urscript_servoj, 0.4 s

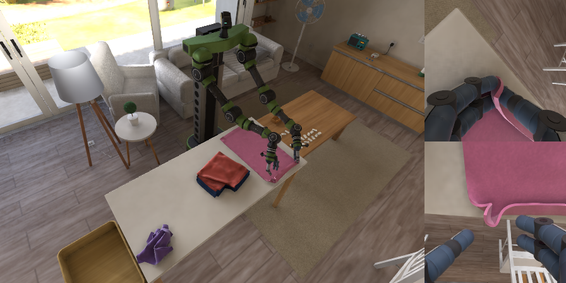R joints -9 51 47 -43 -77 -79, 842 -177 873, 42 3 -91, -16 99 -4, 45, tips 0 -32 145, 12 30 147, -12 31 147. L joints -1 48 31 82 -40 74, 871 95 805, 55 -29 -79, 47 -68 57, 0, tips 0 8 146, 12 -6 148, -12 -3 148. Torso joints 520. Base. Camera 1224 -1103 2140, -49 45 -75, 63 78 5
servoj([-0.1618, 0.8965, 0.8188, -0.7583, -1.3421, -1.3870]) # right
rq_move(164) # right
set_thumb([0.000, -0.032, 0.145]) # right
set_index([0.012, 0.030, 0.147]) # right
set_middle([-0.012, 0.031, 0.147]) # right
servoj([-0.0212, 0.8377, 0.5397, 1.4359, -0.7019, 1.3000]) # left
rq_move(255) # left
set_thumb([0.000, 0.008, 0.146]) # left
set_index([0.012, -0.006, 0.148]) # left
set_middle([-0.012, -0.003, 0.148]) # left
set_torso([0.520])
set_base([0.000, 0.000, 0.0000])

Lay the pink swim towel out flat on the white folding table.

servoj([-0.1594, 0.8098, 1.1621, -0.7290, -1.5614, -1.5899]) # right
rq_move(163) # right
servoj([-0.0213, 0.8381, 0.5386, 1.4365, -0.7014, 1.2989]) # left
set_thumb([0.000, -0.010, 0.137]) # left
set_index([0.012, 0.008, 0.141]) # left
set_middle([-0.012, 0.011, 0.141]) # left
